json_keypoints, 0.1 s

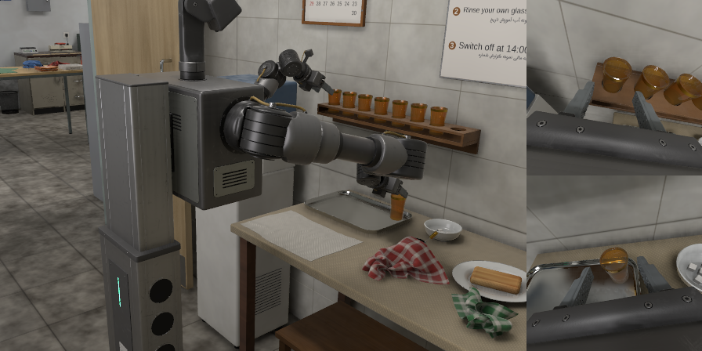R 758 -117 114, 84 11 -53, 13 -99 0, 71. L 805 273 400, 85 -1 -53, -1 -100 0, 62. Base. Camera -636 -1086 689, 61 73 -31, 77 -64 2
{"right": {"points": [657.2, -130.3, 176.9, 752.3, -72.1, 113.5, 764.2, -162.0, 113.7]}, "left": {"points": [703.5, 274.7, 463.0, 805.0, 232.4, 399.7, 806.0, 314.5, 399.7]}, "base": [0.0, 0.0, 0.000]}

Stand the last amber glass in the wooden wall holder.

{"right": {"points": [669.4, -128.4, 164.7, 764.4, -70.2, 101.2, 776.3, -160.0, 101.4]}, "left": {"points": [703.7, 274.9, 462.9, 805.1, 232.5, 399.6, 806.1, 314.6, 399.5]}}
